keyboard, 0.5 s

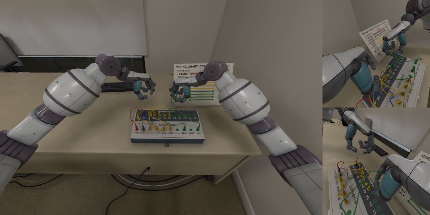R 84 449 507, -28 94 -20, -65 -3 76, 0, tips 25 44 133, 27 69 135, 9 56 79. L -68 419 503, 31 92 -23, -57 -1 -82, 12, tips 24 -35 133, 26 -81 135, 9 -55 93. Base. Head 0 45. Camera 630, 0 71 71, 100 0 0

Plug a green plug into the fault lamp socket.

R> d28 f74 s1 L> x1
